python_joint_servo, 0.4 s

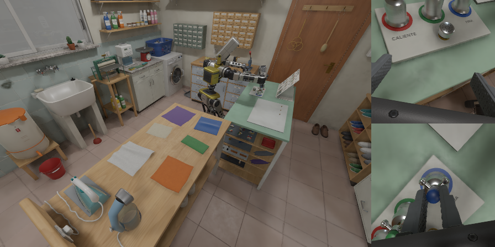R joints 93 66 -87 102 -99 107 135, 421 -389 978, -5 -27 -96, -98 19 0, 18. L joints 84 5 -92 56 -48 54 115, 519 -142 952, -11 -77 -63, -99 14 0, 110. Torso joints 390. Base. Camera -1332 -1322 1797, 44 64 -63, 83 -56 1
right.servo_j([1.620, 1.151, -1.520, 1.783, -1.729, 1.866, 2.354])
right.gripper.move(0.018)
left.servo_j([1.469, 0.087, -1.612, 0.972, -0.845, 0.945, 2.015])
left.gripper.move(0.110)
torso.move(0.390)
base.move(0.000, 0.000, 0.000)

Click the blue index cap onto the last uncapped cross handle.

right.servo_j([1.609, 1.147, -1.524, 1.779, -1.735, 1.853, 2.356])
right.gripper.move(0.012)
left.servo_j([1.469, 0.085, -1.612, 0.968, -0.845, 0.946, 2.014])
